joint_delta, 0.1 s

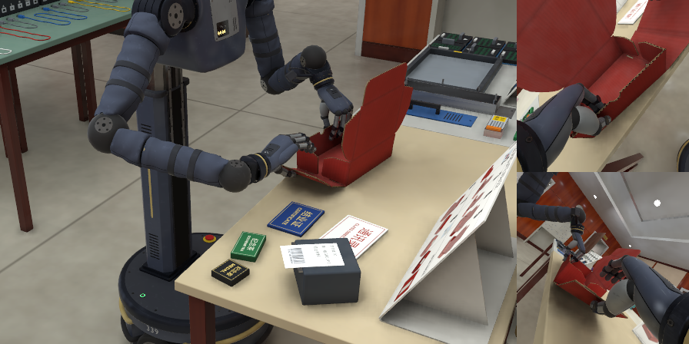R joints 4 50 -20 94 143 -59 -106, 448 -193 886, 28 74 -61, 8 61 79, 52, tips 15 12 124, 21 80 126, 4 80 125, -12 80 121, -28 82 109. L joints 5 14 -30 127 7 -87 16, 421 77 844, 1 -1 -100, -94 35 -1, 0, tips 17 -39 123, 22 -51 125, 5 -49 124, -13 -46 121, -27 -49 109. Torso joints 700. Base. Camera 1098 -1535 1624, -44 77 -46, 87 50 1

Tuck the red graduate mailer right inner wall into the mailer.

R497470531532483507543497t500502500i500500500l500500499 L496500497495497503501500t498469484i497520490m500508495r501503499l500500500 B500500500
